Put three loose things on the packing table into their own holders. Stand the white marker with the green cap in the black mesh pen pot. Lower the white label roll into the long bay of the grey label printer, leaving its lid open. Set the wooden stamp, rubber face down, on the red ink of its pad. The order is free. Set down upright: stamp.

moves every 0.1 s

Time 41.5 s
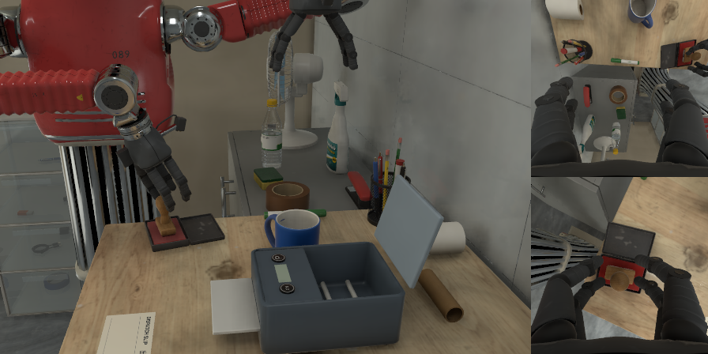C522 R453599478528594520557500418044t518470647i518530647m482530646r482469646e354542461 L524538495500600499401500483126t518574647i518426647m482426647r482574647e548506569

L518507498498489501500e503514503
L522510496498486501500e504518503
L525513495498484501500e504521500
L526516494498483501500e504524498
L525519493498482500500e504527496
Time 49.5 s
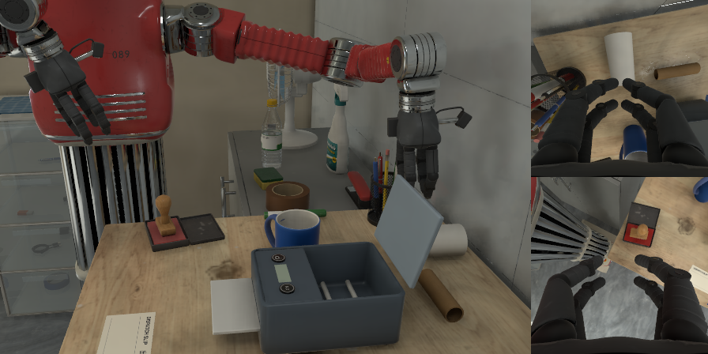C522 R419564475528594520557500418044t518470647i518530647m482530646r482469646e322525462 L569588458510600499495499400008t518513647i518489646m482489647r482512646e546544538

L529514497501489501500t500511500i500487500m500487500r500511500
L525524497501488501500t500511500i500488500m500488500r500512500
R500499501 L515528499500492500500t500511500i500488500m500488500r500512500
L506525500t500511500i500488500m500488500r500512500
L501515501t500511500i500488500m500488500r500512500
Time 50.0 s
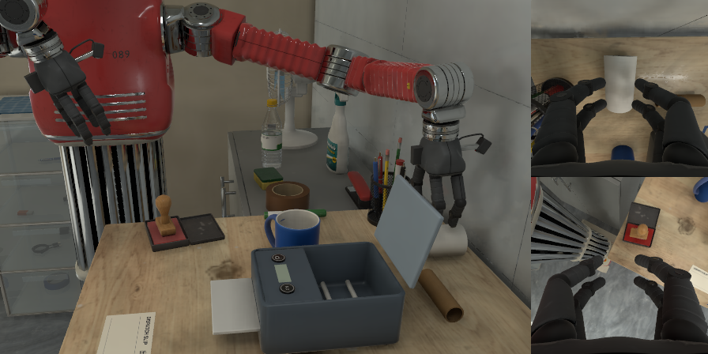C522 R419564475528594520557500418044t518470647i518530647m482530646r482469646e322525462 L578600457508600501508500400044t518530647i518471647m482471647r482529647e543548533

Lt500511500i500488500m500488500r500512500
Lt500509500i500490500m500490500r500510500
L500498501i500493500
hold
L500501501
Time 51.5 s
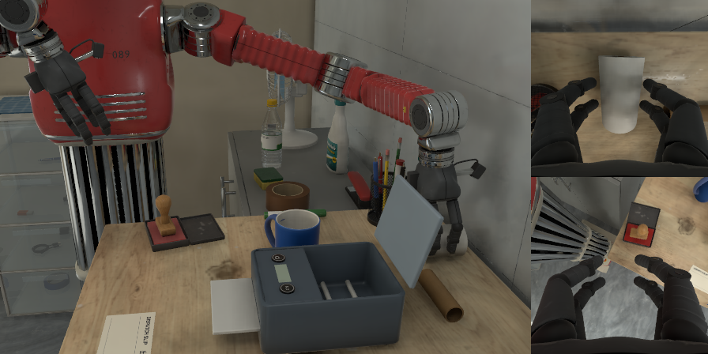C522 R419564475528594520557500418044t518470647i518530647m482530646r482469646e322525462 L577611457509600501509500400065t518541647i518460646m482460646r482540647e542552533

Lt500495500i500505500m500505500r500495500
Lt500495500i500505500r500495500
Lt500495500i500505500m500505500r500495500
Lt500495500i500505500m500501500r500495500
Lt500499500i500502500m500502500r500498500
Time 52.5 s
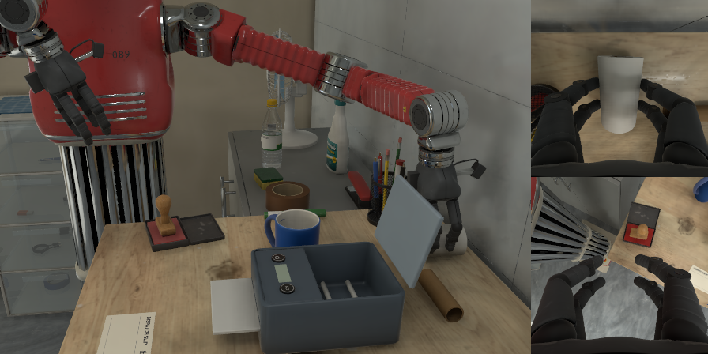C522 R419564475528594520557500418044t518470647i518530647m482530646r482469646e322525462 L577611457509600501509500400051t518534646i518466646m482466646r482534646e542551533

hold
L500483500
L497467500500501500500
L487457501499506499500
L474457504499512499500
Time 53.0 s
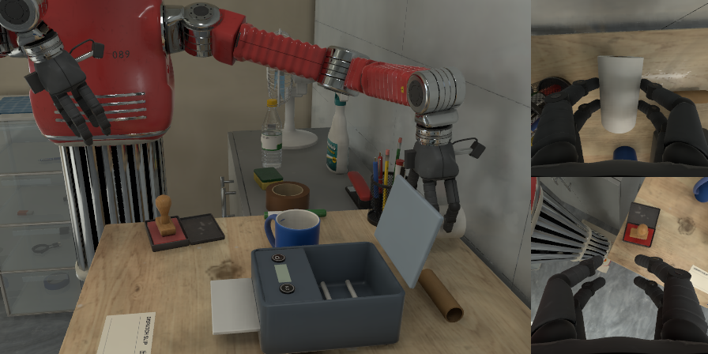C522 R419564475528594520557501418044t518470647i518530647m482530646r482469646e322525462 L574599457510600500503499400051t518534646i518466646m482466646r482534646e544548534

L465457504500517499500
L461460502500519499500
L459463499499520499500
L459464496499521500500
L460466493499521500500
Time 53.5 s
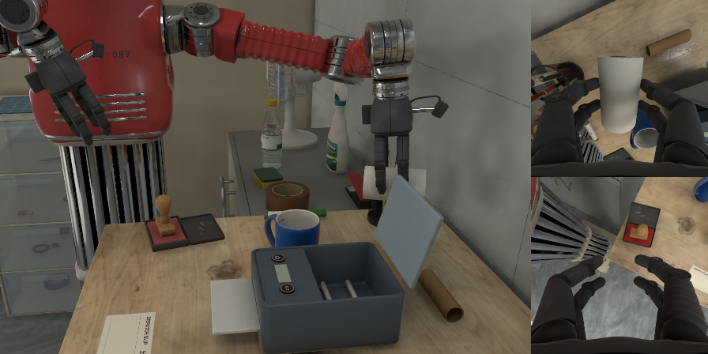C522 R419564475528594520557501418044t518470647i518530647m482530646r482469646e322525462 L554580456511599495469498405051t518534646i518466646m482466646r482534646e546543539

L462469490500521500500
L466473487500521499500
L468475485499521499500e495493482
L471479483499520499500e495490482
L472481480499520499500e494488481
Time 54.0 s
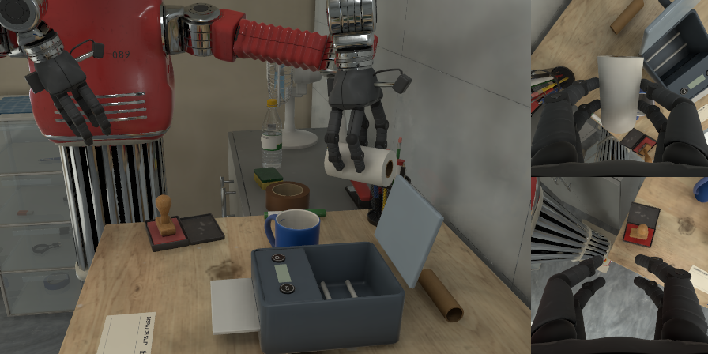C522 R419564475528594520557500418044t518470647i518530647m482530646r482469646e322525462 L537568448510599490437498423051t518534646i518466646m482466646r482534646e544540531

L475486476499520499500e492491479
L480490474499520499500
L484495472499520499500
L487499470498520499500
L490504467498520499500
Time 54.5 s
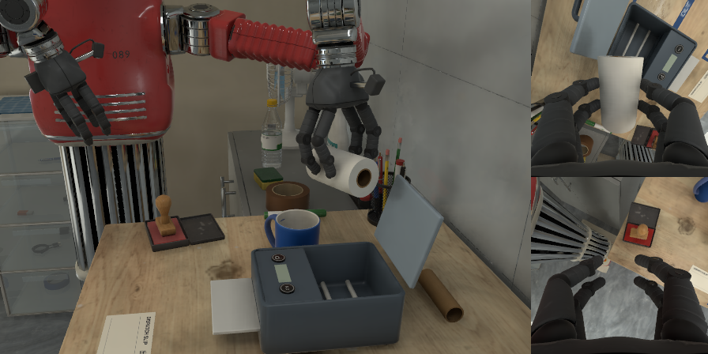C522 R419564475528594520557500418044t518470647i518530647m482530646r482469646e322525462 L528567433507599485413499450051t518534646i518466646m482466646r482534646e538538518

L494509466499520499500
L499515463499520499500
L503519461498520499500
L506524464498518499500
L508526470498515498500
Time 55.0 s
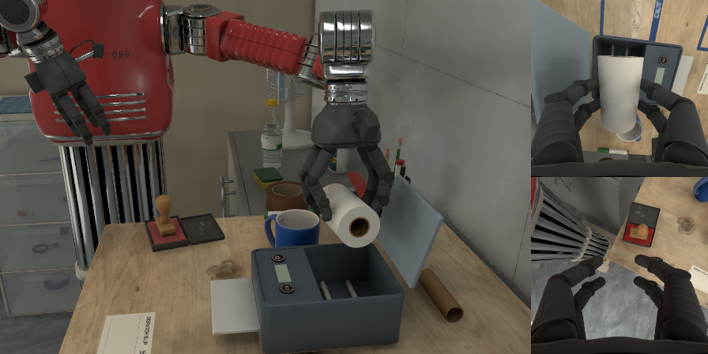C522 R419564475528594520557500418044t518470647i518530647m482530646r482469646e322525462 L529577414503598482402499482051t518534646i518466646m482466646r482534646e529539505

L506525482499509499500
L503521492
L501512499
hold
hold
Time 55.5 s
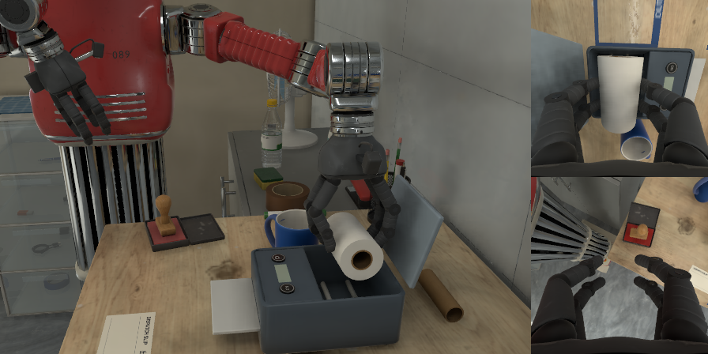C522 R419564475528594520557500418044t518470647i518530647m482530646r482469646e322525462 L530585410502598482401500488051t518534646i518466646m482466646r482534646e525541502

hold
L500509501502500500500
L501520502504500500500
L500525502
L500521501501500500500
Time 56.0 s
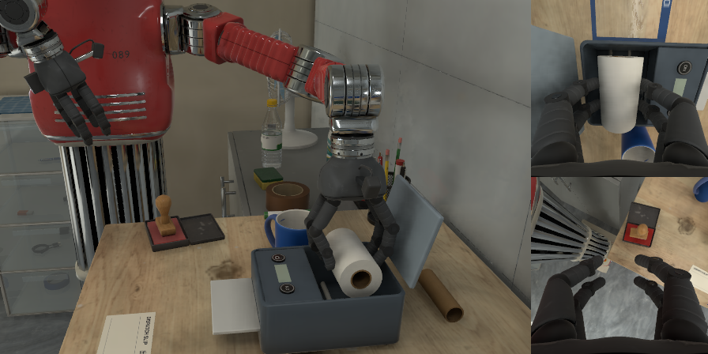C522 R419564475528594520557501418044t518470647i518530647m482530646r482469646e322525462 L530594410502599485401500488051t518534646i518466646m482466646r482534646e523543501

L500514501
L500510501
hold
L500501501t500483496i500525494m500525494r500474493
Lt500494499i500509499m500509499r500491499
Lt500501500i500499500m500500501r500500501
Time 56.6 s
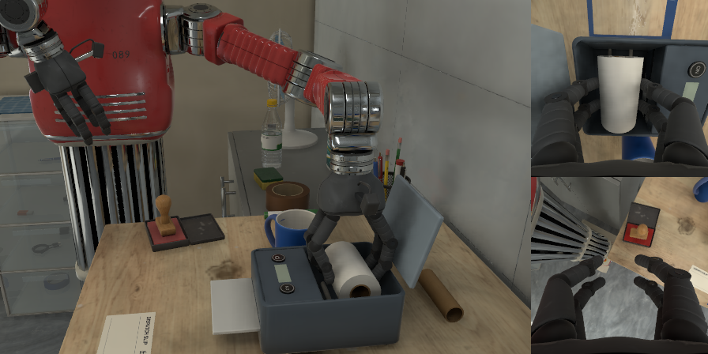C522 R419564475528594520557500418044t518470647i518530647m482530646r482469646e322525462 L530598410502599485401500488052t518534646i518466646m482465646r482535646e523546501

Lm500499500r500501500
Lt500501500
Lt500502500i500498500m500498499r500502499
Lm500498500r500502500
hold
hold
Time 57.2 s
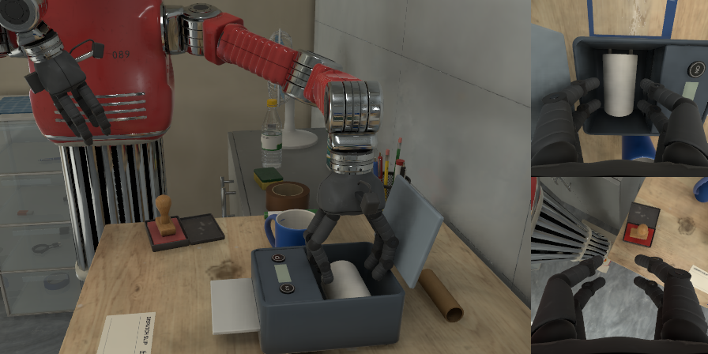C522 R419564475528594520557500418044t518470647i518530647m482530646r482469646e322525462 L530598410502599485401500488057t518537646i518463646m482463647r482537647e523546501

Li500499500
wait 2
L499484501499500500500
L499470502497501500500
L499462504496502499500
L498465506497504499500t500499500i500502500m500502500r500498500
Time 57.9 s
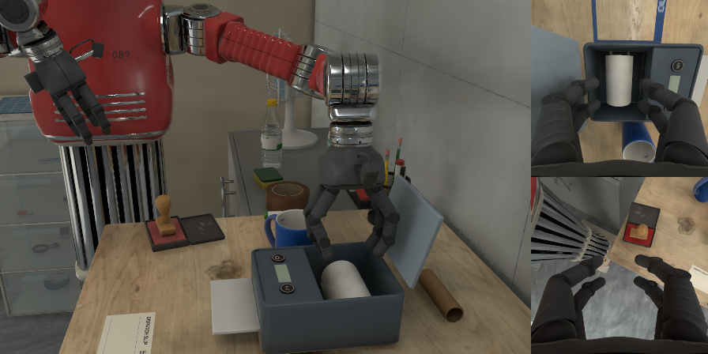C522 R419564475528594520557500418044t518470647i518530647m482530646r482469646e322525462 L530587411503598481401501490057t518537646i518463646m482463647r482537647e526543503

L496469511499509499500t500495500i500505500m500505500r500495500
L494477518501515499500t500492500i500508500m500509500r500491500
L491482525502519499500t500490500i500510500m500511500r500489500
L489485530503520499500t500498500i500504500m500504499r500496499
L487489534503519498500t500490498i500515497m500515496r500485496
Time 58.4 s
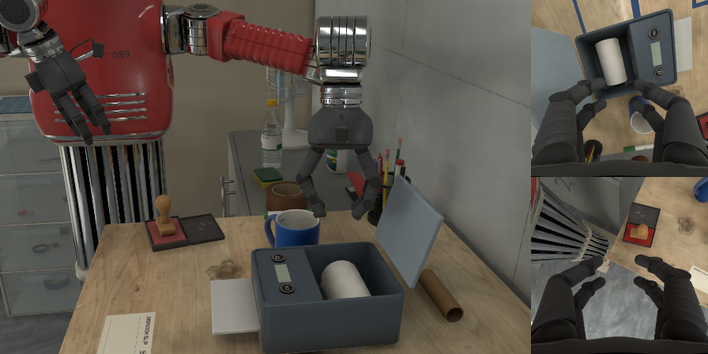C522 R419564475528594520557500418044t518470647i518530647m482530646r482469646e322525462 L526577422500599483402503519039t518528646i518472646m482473646r482527646e532540510

L485493538503519498500t500498500i500501500m500502500r500498500
L484497541503519499500t500499500i500501500
L483499544502519499500t500492498i500511497m500511497r500490497
L482502546502519499500t500500501i500500501m500499501r500501501
L482505548503519499500t500497500i500505499m500506499r500494499
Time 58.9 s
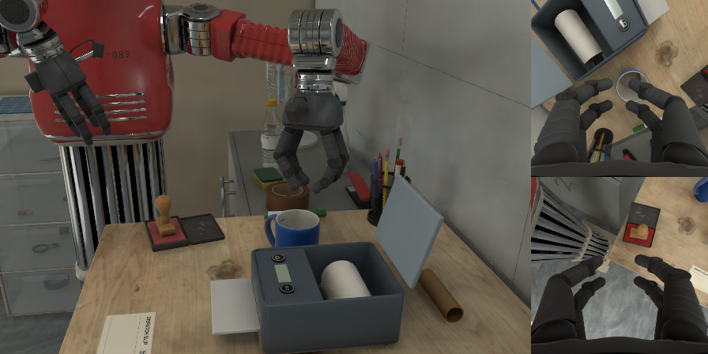C522 R419564475528594520557501418044t518470647i518530647m482530646r482469646e322525462 L517577444499599486414506550024t518521646i518481645m482481645r482519645e542540526

L481508549504519499500t500504501i500494502m500494502r500506502
L481509549503519499500t500502501
L480511549503520499500m500495501
L481513548503520499500
L482514545503519499500
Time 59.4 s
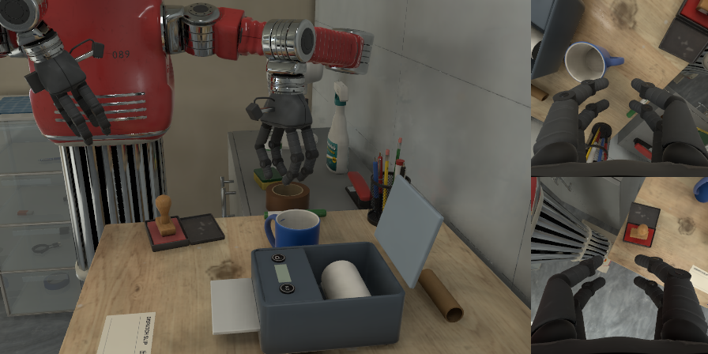C522 R419564475528594520557501418044t518470647i518530647m482530646r482469646e322525462 L508584469498600492437505577031t518524647i518477646m482476646r482523646e548538542

L482516544503519499500
L483516540503519499500
L485516537503519499500
L487516532503519499500
L488517528503519499500
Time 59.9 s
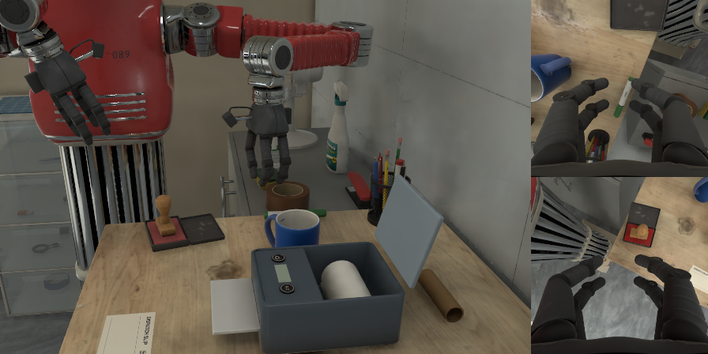C522 R419564475528594520557500418044t518470647i518530647m482530646r482469646e322525462 L500593488499600497466503594031t518524647i518477646m482476646r482523646e550536554

L489517522502519499500
L491518517502518499500
L495519510502514499500
L497522506501510499500
L498523503501506500500
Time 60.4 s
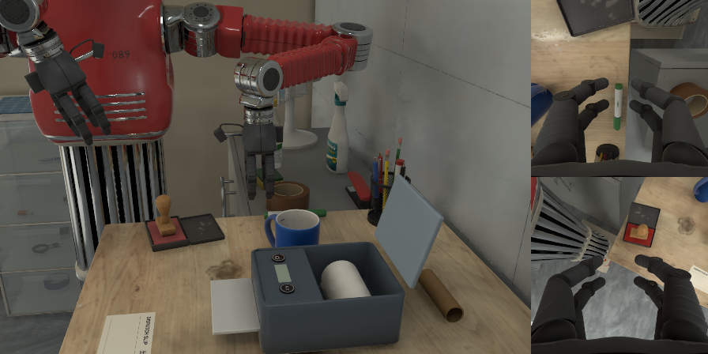C522 R419564475528594520557500418044t518470647i518530647m482530646r482469646e322525462 L496604494500600500492500600031t518524647i518477646m482476646r482523646e550537556

L499520501
L500511501
hold
hold
hold
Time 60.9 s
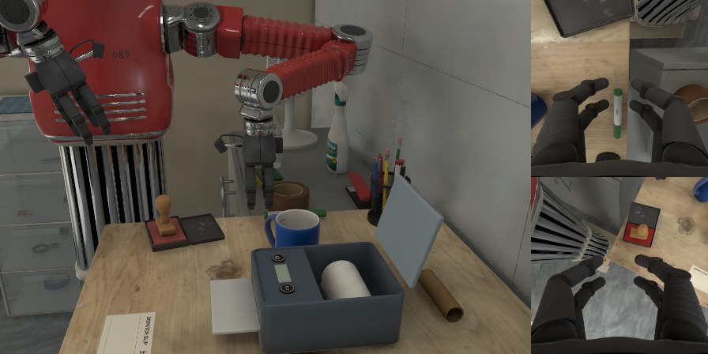C522 R419564475528594520557500418044t518470647i518530647m482530646r482469646e322525462 L496609494500600500493500600031t518524647i518477646m482476646r482523646e550539556

L500507500
L501516499t500498500i500501500m500501500r500499500
L501519499
L501515500499499499500t500494498i500507498m500507498r500493498
L500509501t500498500i500501500m500501500r500499500
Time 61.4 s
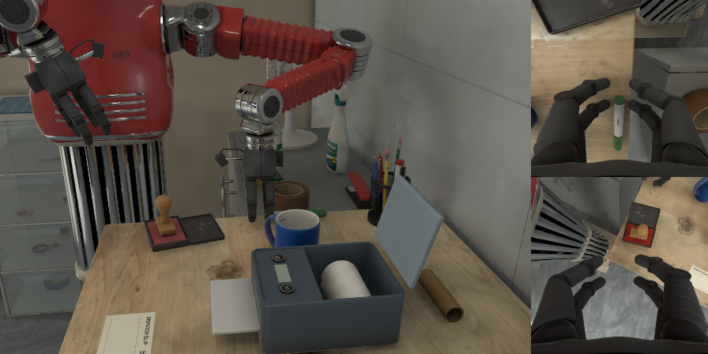C522 R419564475528594520557500418044t518470647i518530647m482530646r482469646e322525462 L497617494501600500492500600023t518520646i518480646m482480645r482520645e549542555

Lt500499500
Lt500494498i500508498m500508498r500492498
Lt500499500i500500501m500500501r500500501
Lt500497501i500502501m500502501r500498501
Lt500498501i500502501m500502501r500498501
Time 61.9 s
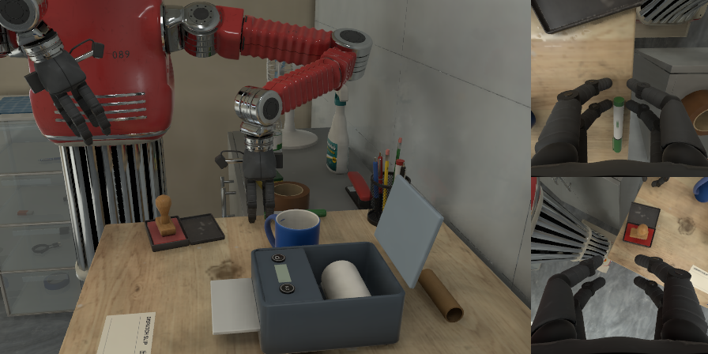C522 R419564475528594520557500418044t518470647i518530647m482530646r482469646e322525462 L497617494501600500492501600019t518517647i518482647m482481646r482518646e549542555

Lt500496500i500504500
Lt500495500i500505500m500505500r500495500
Lt500496500i500504500m500504500r500496500
Lt500496500i500504500m500499500r500501500
Lt500495500i500505500m500499500r500501500
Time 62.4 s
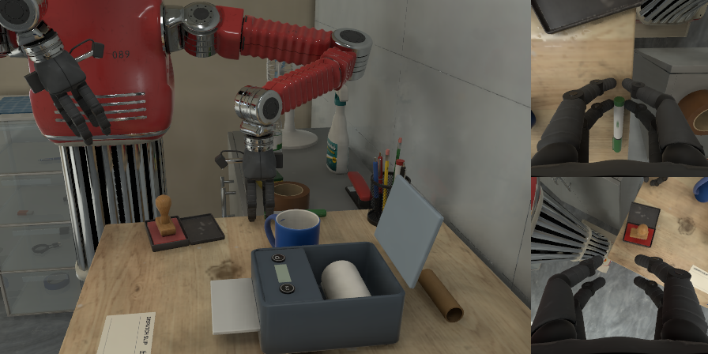C522 R419564475528594520557500418044t518470647i518530647m482530646r482469646e322525462 L497617494501600500492501600005t518510646i518488646m482484647r482516647e549542555

Li500505500
Lt500496500i500505500
Lt500497500i500505500
Lt500498499i500504499m500505499r500495499
Lt500492496i500512494m500514495r500486495
Lt500499500i500502499m500501500r500499500
Lt500494498i500510496m500509497r500491497
Lt500488494i500518491m500517492r500483492
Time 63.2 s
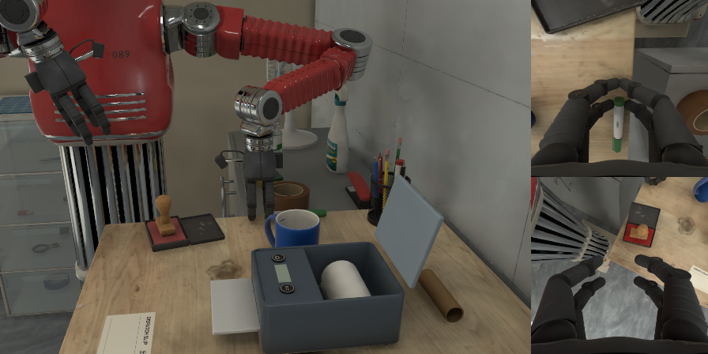C522 R419564475528594520557500418044t518470647i518530647m482530646r482469646e322525462 L497617494501600500492501600000t518506647i518493647m482485647r482515647e549542555

Lt500484491i500524487m500523489r500477489
L500496500i500523487
L500483500500501501500
L500470500500500502500
L502465501500496504500
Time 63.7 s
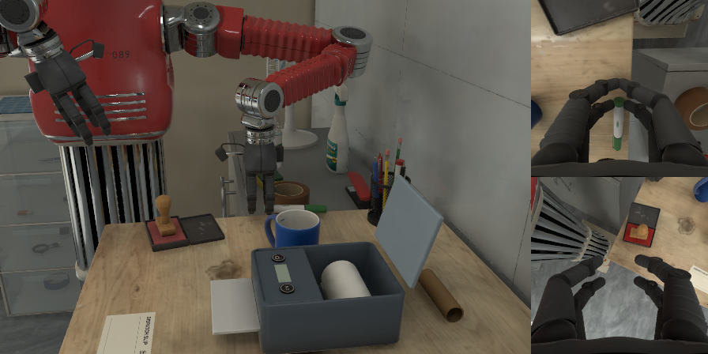C522 R419564475528594520557500418044t518470647i518530647m482530646r482469646e322525462 L497611494500600500492500600000t518505646i518494646m482486646r482513646e550540556

L504466501499491507500
L507468500498488510500
L508470500497486512500
L509469500496485513500
L510469500495484512500
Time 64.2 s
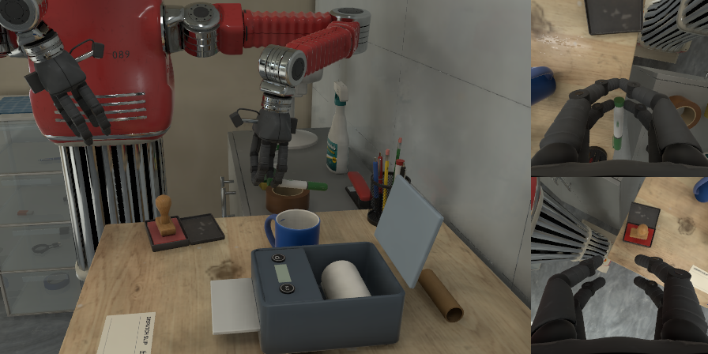C522 R419564475528594520557500418044t518470647i518530647m482530646r482469646e322525462 L500596494483598494471501596000t518505646i518494646m482486646r482513646e551528568

L510469500495485512500
L511469500494485512500
L512469500493485511500e492482535
L514468499493485510500e491483534
L514468499492485510500e489485532
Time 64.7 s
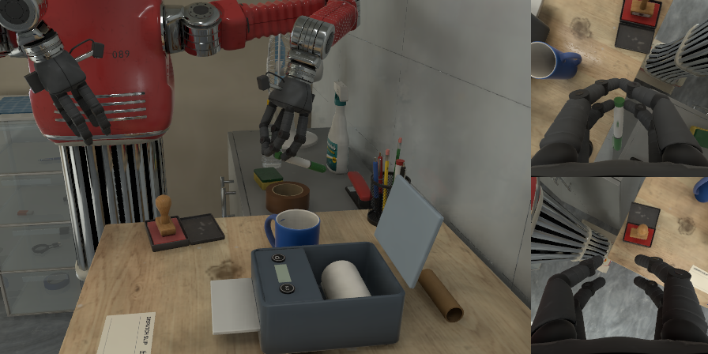C522 R419564475528594520557500418044t518470647i518530647m482530646r482469646e322525462 L505580493468591476446503584000t518505646i518494646m482486646r482513646e547517585

L515469499492485510500
L517468498491485509500
L517469499490485508500
L518470499490485508500
L518471499490485508500
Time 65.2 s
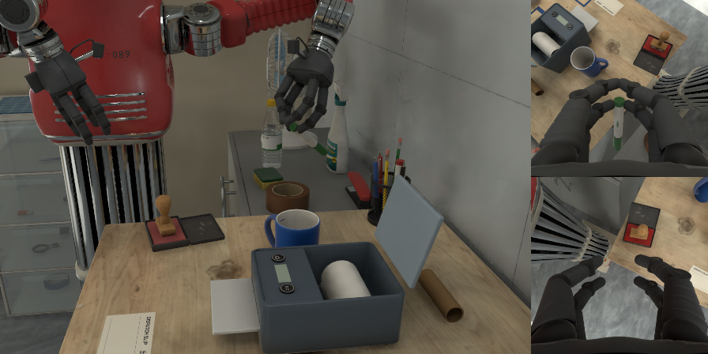C522 R419564475528594520557500418044t518470647i518530647m482530646r482469646e322525462 L514564491464580452425505566000t518505646i518494646m482486646r482513646e540511601

L520471499489485507500
L521472499488485506500
L521473499488485506500
L521474499488485505500
L522476499488485504500
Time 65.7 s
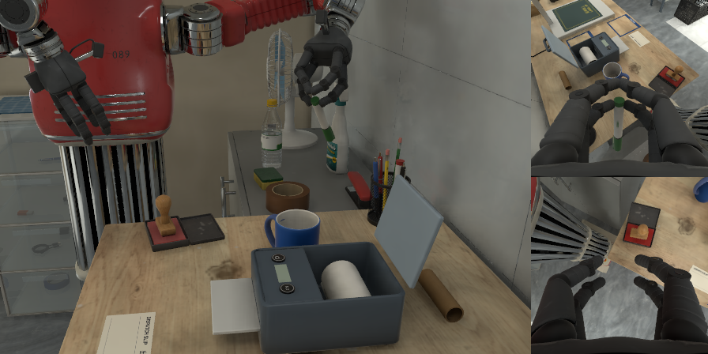C522 R419564475528594520557500418044t518470647i518530647m482530646r482469646e322525462 L525550489471564429409506542000t518505646i518494646m482486646r482513646e533511613

L522477500488485503500
L521479500488485503500
L522481501487485502500
L521483501487485501500
L521484501487485500500
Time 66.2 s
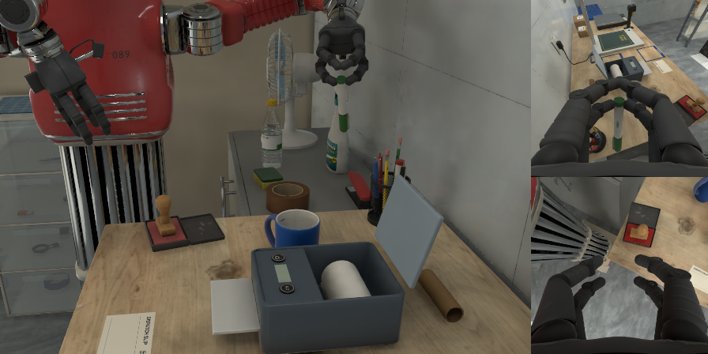C522 R419564475528594520557500418044t518470647i518530647m482530646r482469646e322525462 L537540489491545411401508515000t518505646i518494646m482486646r482513646e526511622

L520486501487484500500
L519489501487485499500
L518492502487485499500
L516494502487485498500e488447485
L514496502488485497500e492449478
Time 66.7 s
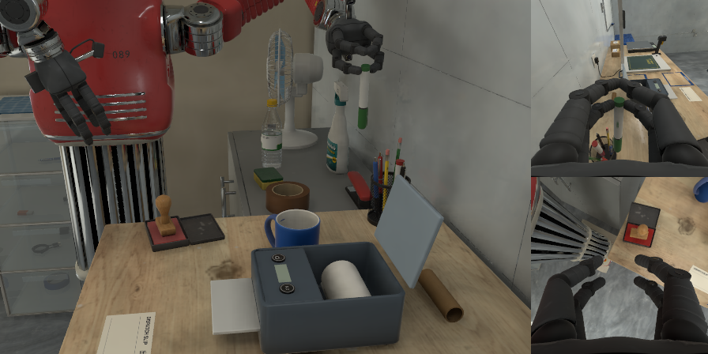C522 R419564476528594520557500418044t518470647i518530647m482530646r482469646e322525462 L547535489516524404401509486000t518505646i518494646m482486646r482513646e520495621

L514499501488484496500e501462473
L512503501487484495500e510481473
L511507502488485495500
L508513502491488496500
L506518502493491496500
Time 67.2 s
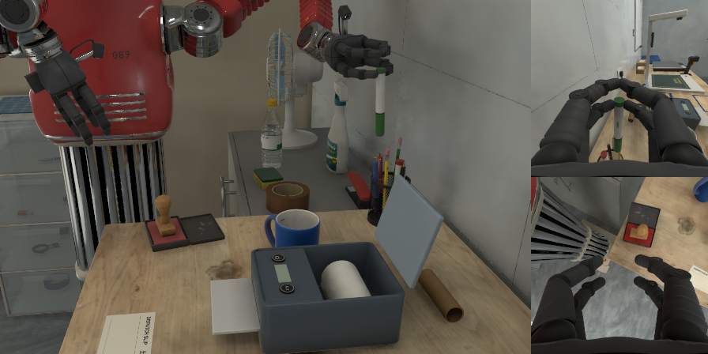C522 R419564475528594520557500418044t518470647i518530647m482530646r482469646e322525462 L553537489541503409409511460000t518505646i518494646m482486646r482513646e525486609

L505521502496495498500
L503519501
L501512501
hold
hold
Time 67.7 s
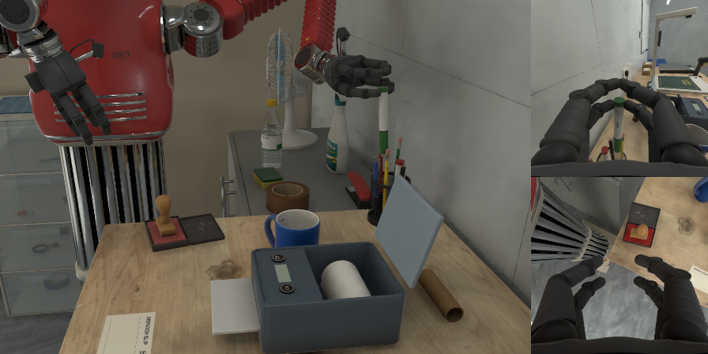C522 R419564475528594520557500418044t518470647i518530647m482530646r482469646e322525462 L555546490545499411411511455000t518505646i518494646m482486646r482513646e531492605

hold
L503510500
L505523500500499501500
L506534500
L505537501
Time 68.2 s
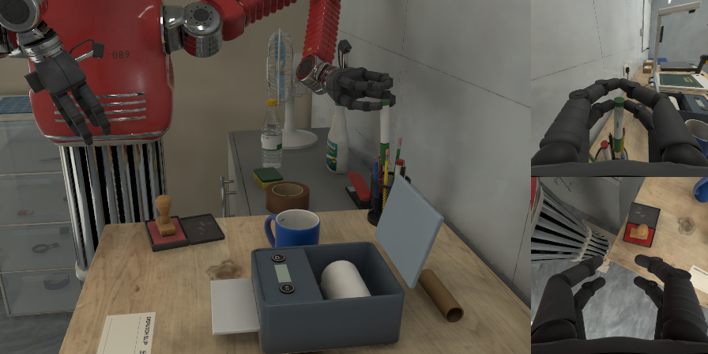C522 R419564475528594520557500418044t518470647i518530647m482530646r482469646e322525462 L557554490546500411412510455000t518505646i518494646m482486646r482513646e535497601

L504538502
L504538502
L504532502
L503525502
L502520502
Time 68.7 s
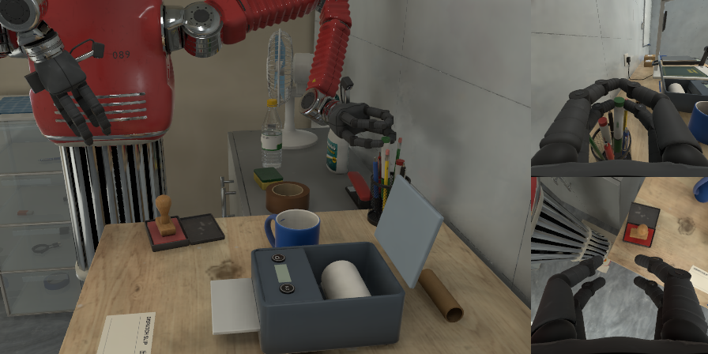C522 R419564475528594520557500418044t518470647i518530647m482530646r482469646e322525462 L559572490546499411411511455000t518505646i518494646m482486646r482513646e543507592

L501516501
L501508501
L500502500
hold
hold
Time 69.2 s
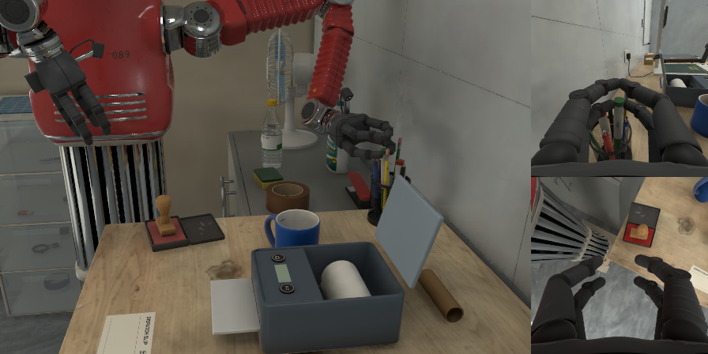C522 R419564475528594520557500418044t518470647i518530647m482530646r482469646e322525462 L559577491546500411412510455000t518505646i518494646m482486646r482513646e545511590

L500498501
Lt500488494i500519490m500519492r500481492
Lt500499497i500506495m500509496r500491496
Lt500510500i500492500m500498500r500502500
Lt500513501i500487501m500495501r500505501
Lr500505501
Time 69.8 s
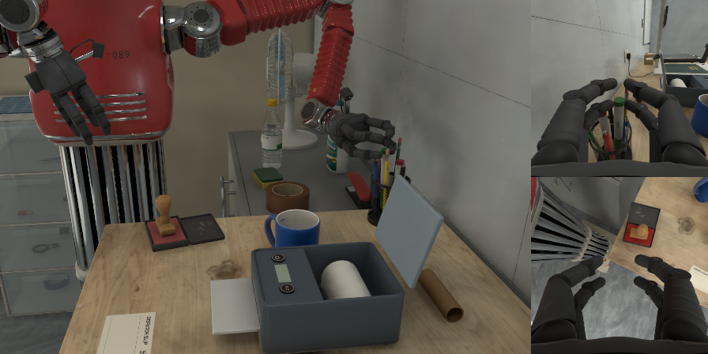C522 R419564475528594520557500418044t518470647i518530647m482530646r482469646e322525462 L559577491546500411412510454013t518515646i518486646m482483646r482517647e545510590

hold
Li500497500
Lr500500499
hold
hold
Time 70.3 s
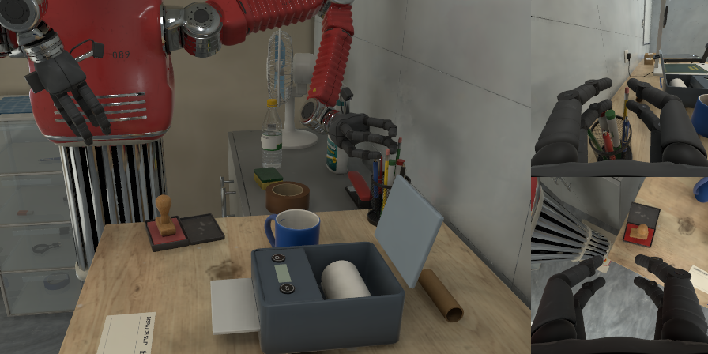C522 R419564475528594520557500418044t518470647i518530647m482530646r482469646e322525462 L559577491546500411412510454021t518518647i518482647m482481647r482518646e545510590

hold
Lr500500501
hold
hold
hold
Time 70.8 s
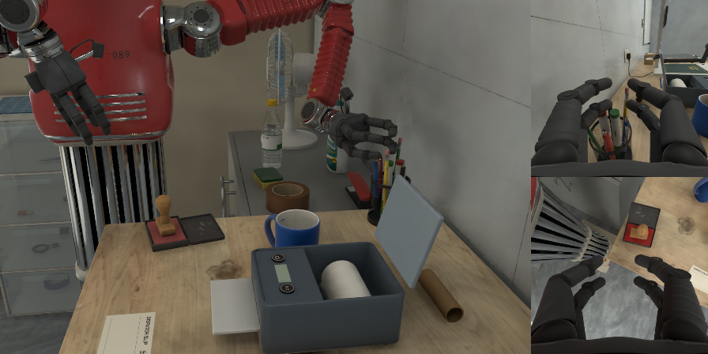C522 R419564475528594520557500418044t518470647i518530647m482530646r482469646e322525462 L559577491546500411412511454021t518518647i518482647m482481647r482518647e545510590

hold
L499487500
L498475499e492486515
L496465499
L496463500
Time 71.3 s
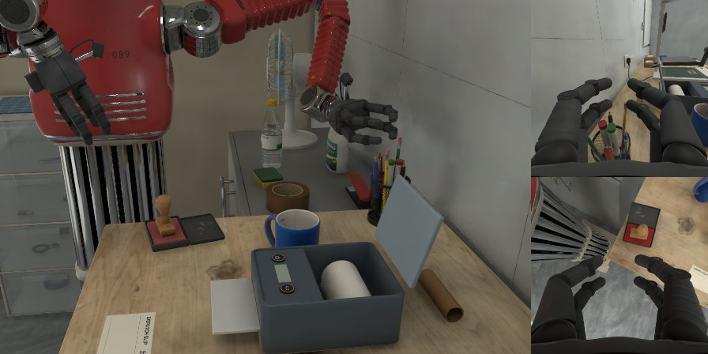C522 R419564475528594520557500418044t518470647i518530647m482530646r482469646e322525462 L558567490546500411412510454021t518518647i518482647m482481647r482518647e542506594

L496462500
L497461499
L498460500
L499463501
L500470501
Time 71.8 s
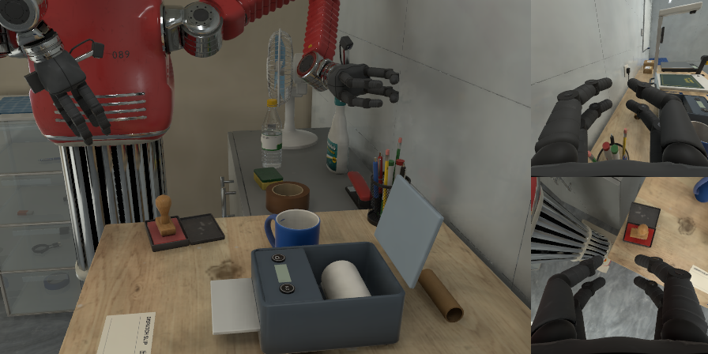C522 R419564475528594520557500418044t518470647i518530647m482530646r482469646e322525462 L557549490546500411412511454021t518518647i518482647m482481647r482518647e533494603

L500478500e490491511
L501487500
hold
hold
hold
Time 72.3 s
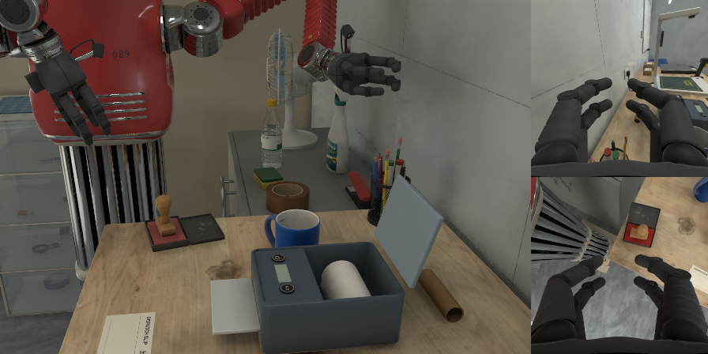C522 R419564475528594520557500418044t518470647i518530647m482530646r482469646e322525462 L557544490546500411412510455021t518518647i518482647m482481647r482518647e531492605

hold
hold
hold
hold
hold
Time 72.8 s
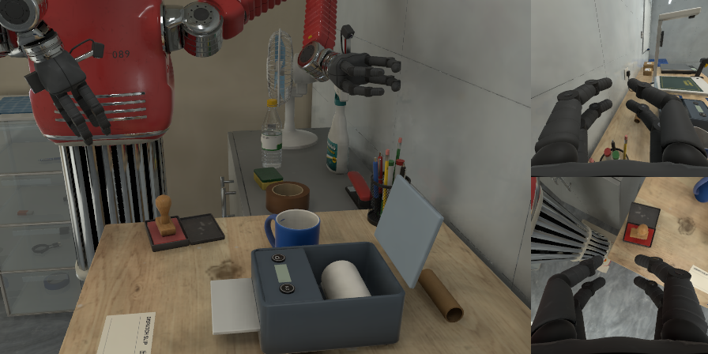C522 R419564475528594520557500418044t518470647i518530647m482530646r482469646e322525462 L557545490546500411412510454021t518518647i518482647m482481647r482518647e531492605

done
